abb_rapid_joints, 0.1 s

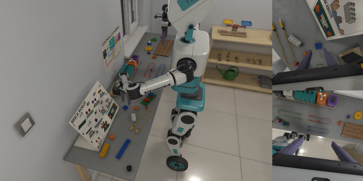R joints 94 96 -66 128 -72 112 -145, 270 -410 1096, 0 0 -100, 0 -100 0, 128. L joints 76 32 -102 91 78 -72 -49, 465 151 801, 0 0 -100, 94 -34 0, 52. Torso joints 402. Base. Camera 66 1166 1897, 22 -71 -67, -96 -27 -3
T_ROB_R: MoveAbsJ [94.0,96.4,-65.5,127.6,-72.0,112.4,-145.3], vmax, fine, tool0;
T_ROB_R: g_MoveTo 128.0;
T_ROB_L: MoveAbsJ [76.4,32.5,-101.6,90.8,77.8,-71.7,-48.6], vmax, fine, tool0;
T_ROB_L: g_MoveTo 51.6;
Set_torso [402.3];
Set_base [0.0,0.0,0.0];

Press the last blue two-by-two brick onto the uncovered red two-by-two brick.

T_ROB_L: MoveAbsJ [75.5,32.3,-101.5,88.4,77.8,-70.8,-50.2], vmax, fine, tool0;
Set_base [0.1,-0.1,0.0];
